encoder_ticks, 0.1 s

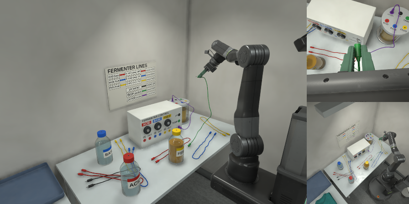R joints 36 13 65 34 77 -55, 511 -241 1264, 63 22 -74, 33 -95 0, 12. Torso joints 430. Base. Camera -231 879 1537, 70 -63 -33, -67 -74 -3
2454,2199,2784,2436,2926,1422,12,430,0,0,2048

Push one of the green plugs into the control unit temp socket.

2454,2199,2784,2436,2926,1423,0,430,0,0,2048
